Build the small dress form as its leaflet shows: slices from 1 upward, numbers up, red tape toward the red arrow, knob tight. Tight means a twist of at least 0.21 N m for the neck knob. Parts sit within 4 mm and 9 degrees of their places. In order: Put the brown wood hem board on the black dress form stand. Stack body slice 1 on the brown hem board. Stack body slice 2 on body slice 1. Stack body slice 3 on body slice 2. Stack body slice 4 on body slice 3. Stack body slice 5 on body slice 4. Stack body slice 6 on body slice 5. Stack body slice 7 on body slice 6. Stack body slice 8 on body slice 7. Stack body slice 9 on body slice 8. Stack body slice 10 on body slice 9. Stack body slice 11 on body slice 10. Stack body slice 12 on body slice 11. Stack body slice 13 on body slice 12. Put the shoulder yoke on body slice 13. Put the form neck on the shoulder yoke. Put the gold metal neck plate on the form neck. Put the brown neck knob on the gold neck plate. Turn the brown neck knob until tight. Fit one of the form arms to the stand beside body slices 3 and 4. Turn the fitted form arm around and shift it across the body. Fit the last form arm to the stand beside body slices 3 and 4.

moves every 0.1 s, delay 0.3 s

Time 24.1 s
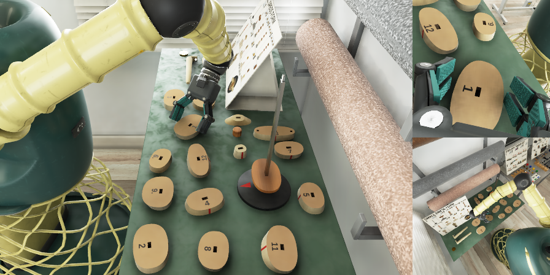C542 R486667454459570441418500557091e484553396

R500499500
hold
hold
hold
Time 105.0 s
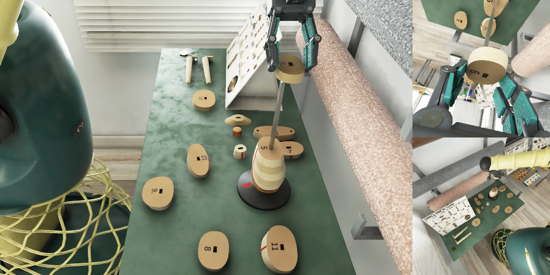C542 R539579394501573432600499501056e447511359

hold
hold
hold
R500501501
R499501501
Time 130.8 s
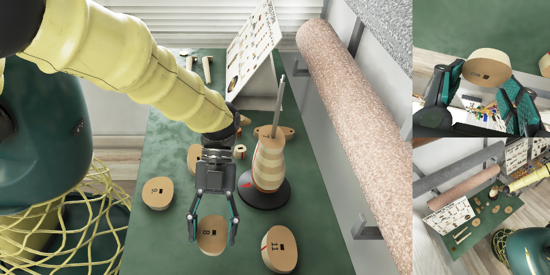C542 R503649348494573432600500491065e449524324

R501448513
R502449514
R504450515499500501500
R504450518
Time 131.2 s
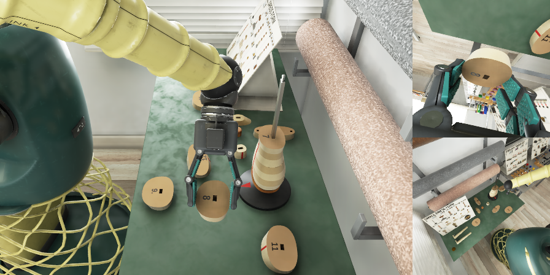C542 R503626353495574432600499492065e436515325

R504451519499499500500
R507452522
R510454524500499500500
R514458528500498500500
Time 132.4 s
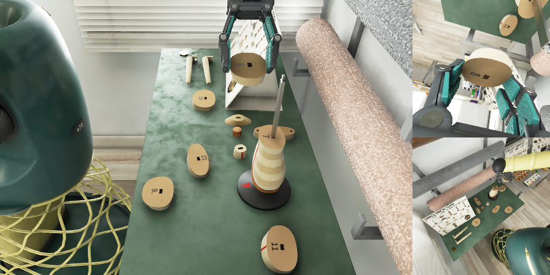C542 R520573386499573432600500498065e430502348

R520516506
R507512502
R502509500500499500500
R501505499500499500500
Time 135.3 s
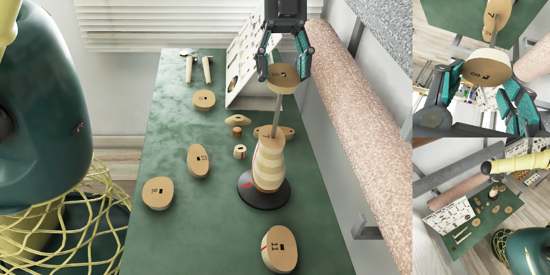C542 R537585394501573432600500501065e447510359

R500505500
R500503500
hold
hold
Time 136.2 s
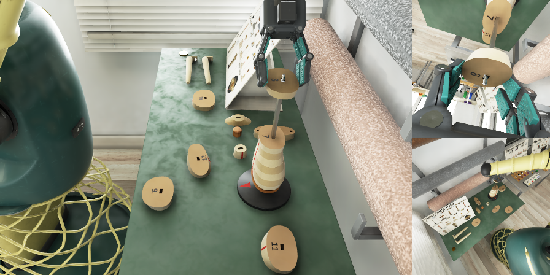C542 R537588394501573432600500501065e448511359

R499527500
R500529500
R500529500
R500530500
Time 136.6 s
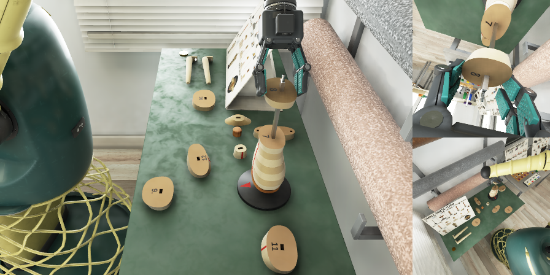C542 R537595394501573432600500501065e450513359

R499529500
R499526501
R500521501
R500515501
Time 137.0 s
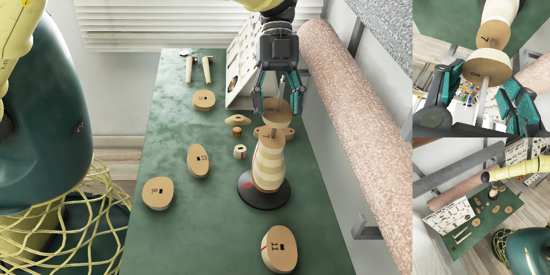C542 R537608394501573432600500501065e455516360

R500512500
R499508500
R499505500
R500502501
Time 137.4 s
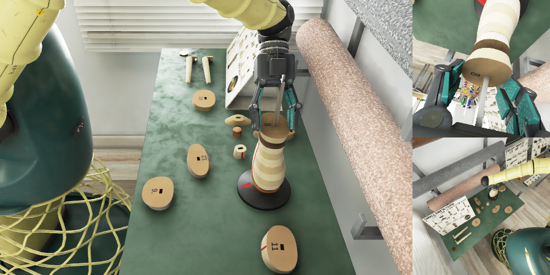C542 R537617394501573432600500501065e459520360

R500502500
R500501500
hold
hold
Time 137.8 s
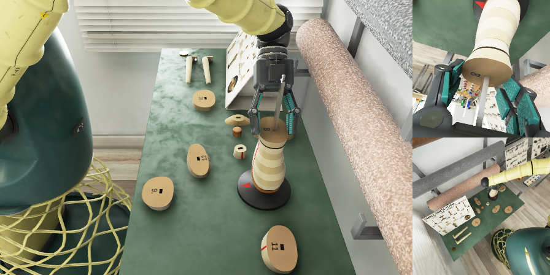C542 R537620394501573432600500501065e460521360

R500499500500500500527
hold
hold
hold
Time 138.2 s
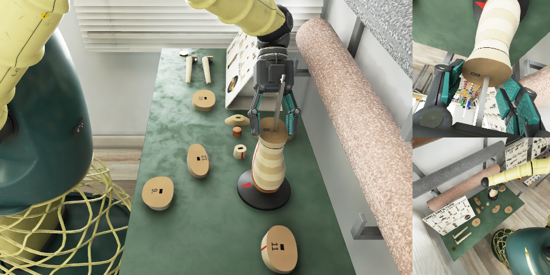C542 R537620394501573432600500501065e460521360

hold
hold
R499498507
R499496514
R499494524
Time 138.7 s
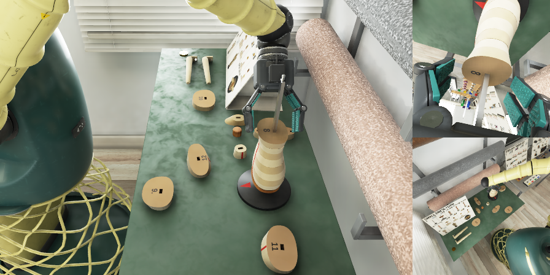C542 R537620394501573432600500501092e460521360

R498493531
R487495533e497495523
R473498531
R460502520
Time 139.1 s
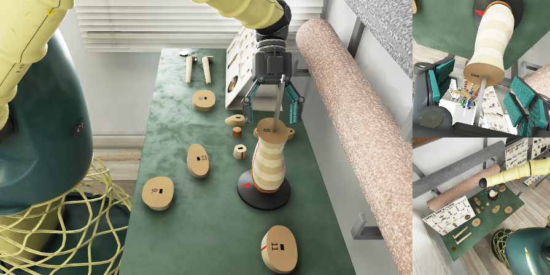C542 R536618401501573432600500501092e460521364

R453508508
R451513498
R451516493
R454519488
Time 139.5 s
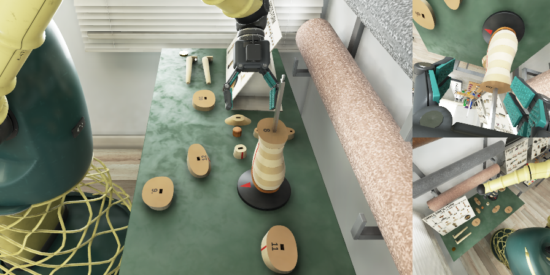C542 R524618412501573432600500501092e457517371

R457522484e489492490
R460524481
R462526479
R465529477
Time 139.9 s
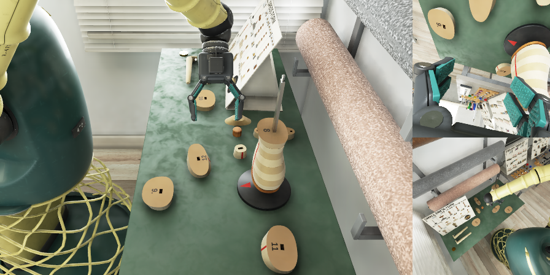C542 R503626409502573432600499502092e451512367

R467530475
R468531475
R469532476
R471534478
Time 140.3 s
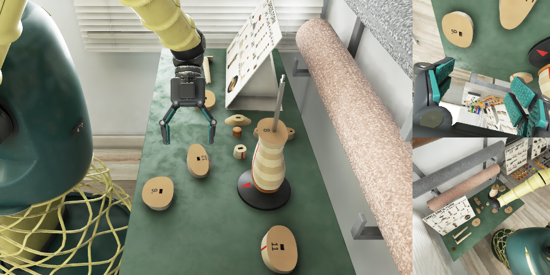C542 R488638399501573432600499501092e448511363

R474535481
R481534488
R488531495
R494524499
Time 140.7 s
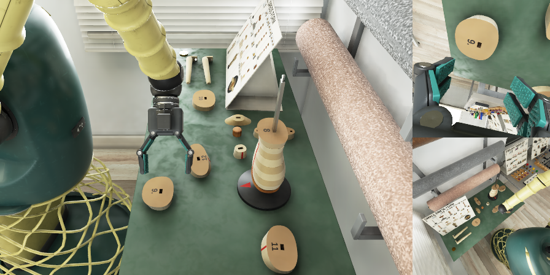C542 R475652389501573432600500501092e451513360

R497517501
R498510501
R499506501
hold
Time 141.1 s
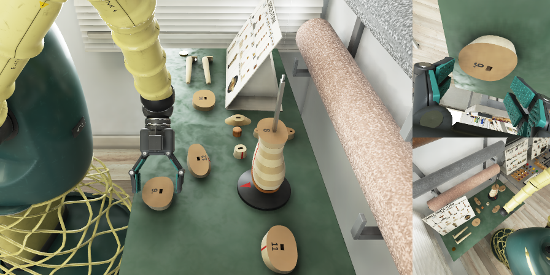C542 R470664387501573432600500501092e458519364

R500501500
hold
hold
R500499500500500500470
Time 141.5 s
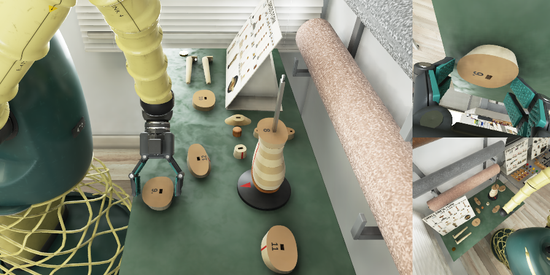C542 R470667387501573432600500501092e461521366

hold
hold
hold
hold
hold
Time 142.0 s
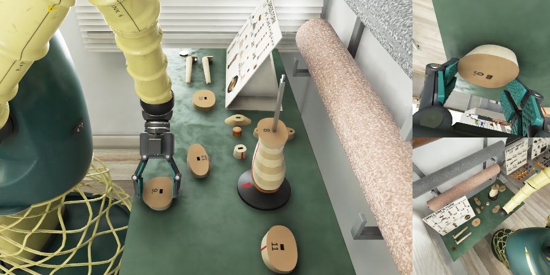C542 R469667387501573432600500501077e461521366

R501494500
R502486499
R504476499
R506468499
R510459499e469478483
R514454500
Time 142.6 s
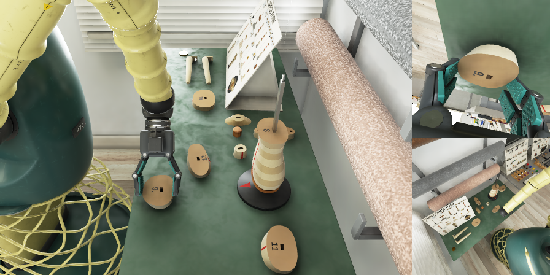C542 R470664387501573432600500501077e459519364

R517452501
R519453502
R520453502
R520453503
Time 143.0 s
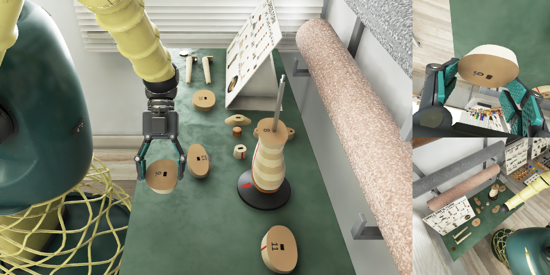C542 R474647387501574432600500501077e446510356

R520453503
R521453502
R522453503
R522453503
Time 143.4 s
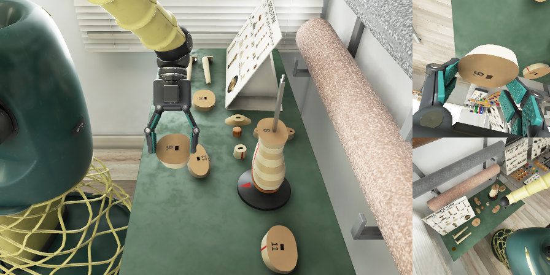C542 R482627388501574432600500501077e435505349

R523454503
R524454503
R526455504
R528457504
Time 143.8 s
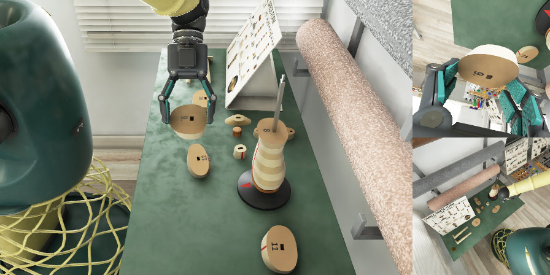C542 R491606389501574433600500501077e428502346

R532460504
R536465505
R542473505
R547482505
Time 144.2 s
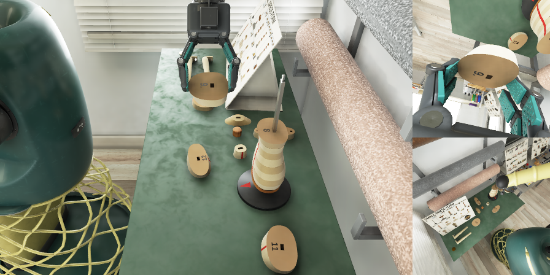C542 R502587390500574433600500501077e426501347

R551495505
R550505505e532515521
R537511504
R522512503
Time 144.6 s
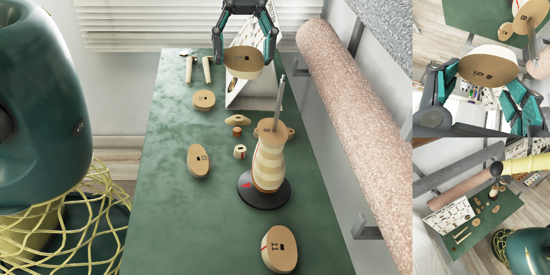C542 R519574392500574433600501501077e433503352

R509510501
R503508500
R501505500
hold
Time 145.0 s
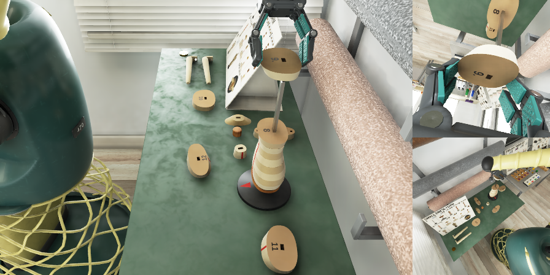C542 R535577393500573432600500501077e444508358

hold
hold
R500500501
hold
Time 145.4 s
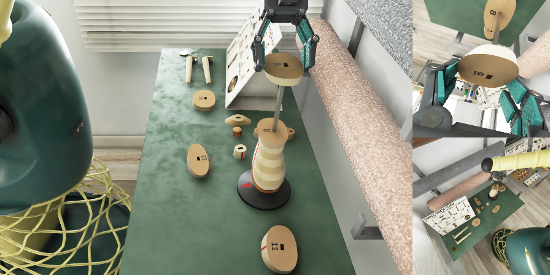C542 R536579393501573432600500501077e445509358

R500501501
R500502501
R500503500
R500503500
R499503500
R500504500
R500504500
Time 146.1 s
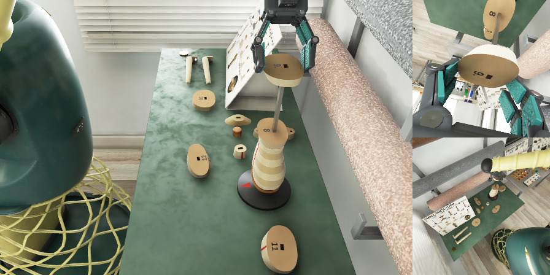C542 R536580393501573432600500501077e445509359

R500504501
R500503501
R500503500
R500503500
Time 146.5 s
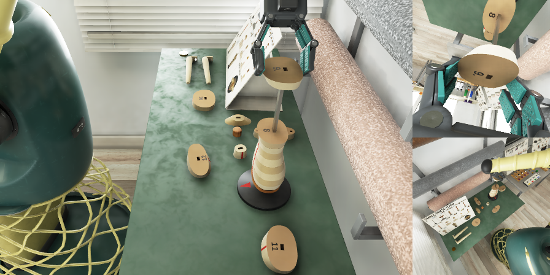C542 R536582393501573432600500501077e446510358

R500503500
R500502500
R500503500
R500504500
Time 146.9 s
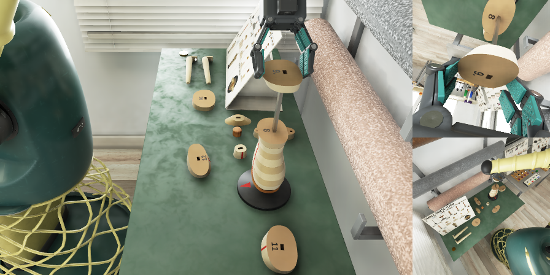C542 R536584393501573432600500501077e446510358

R500504500
R500504500
R500504500
R500505500
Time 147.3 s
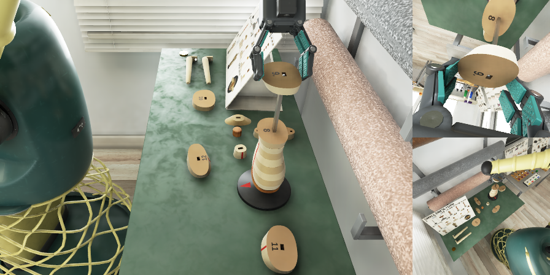C542 R536585393501573432600500501077e447510358

R500505500
R500505500
hold
hold
